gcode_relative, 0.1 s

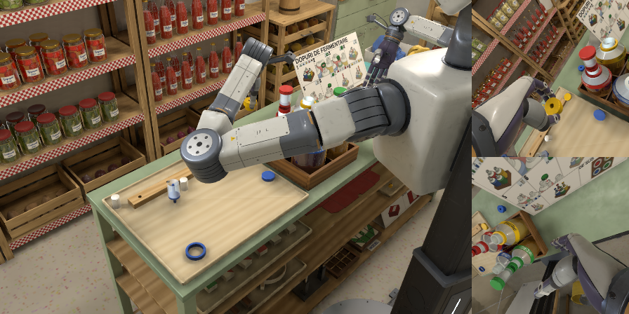R 576 -223 269, -58 75 -34, 37 -13 -92, 96, tips 15 -12 123, 21 106 124, 4 106 125, -13 107 122, -28 104 102. L 491 290 313, 0 0 -100, -99 15 0, 32, tips 15 -22 124, 24 -69 126, 6 -69 125, -10 -43 56, -22 -41 51. Base. Camera -549 753 963, 74 -30 -61, -37 -93 0

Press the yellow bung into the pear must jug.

T2 G91 G1 X2.5 Y-20.1 Z4.3 A-0.1 B0.0 C-1.8 S17.1
T2 M100 (thumb) 0.0 2.0 1.5
T2 M100 (index) -0.1 -1.1 1.0
T2 M100 (middle) -0.1 -1.0 1.0
